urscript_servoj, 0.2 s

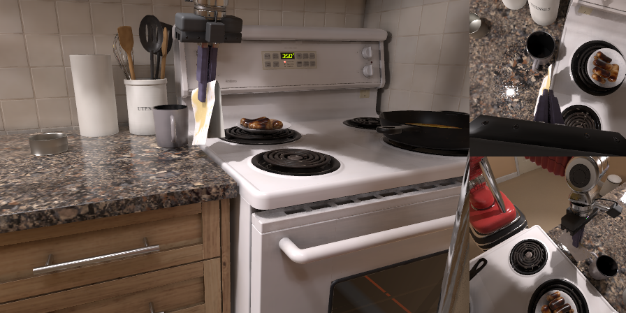R joints -106 36 59 -3 71 12, -171 711 1052, -2 24 -97, 100 8 0, 2. Camera -379 -28 1138, 34 90 -29, 94 -35 0
servoj([-1.8502, 0.6332, 1.0330, -0.0468, 1.2375, 0.2068])
rq_move(251)

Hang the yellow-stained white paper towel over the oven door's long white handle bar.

servoj([-1.7581, 0.6112, 1.0673, 0.0158, 1.2133, -0.0650])
rq_move(254)
